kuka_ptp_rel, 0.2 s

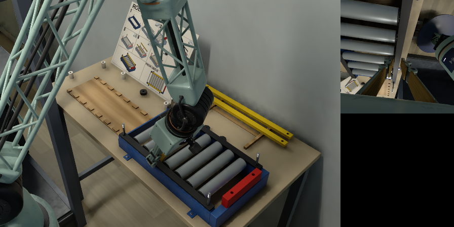R joints 24 27 137 44 34 26, 492 -60 91, 0 42 -91, -100 0 0, 26. Torso joints 55. Camera -42 -694 990, 52 55 -65, 73 -68 0

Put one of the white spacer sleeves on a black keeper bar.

PTP_REL {A1 -0.25, A2 -1.59, A3 -0.38, A4 -1.75, A5 1.39, A6 2.41}
GRIP(36.1)
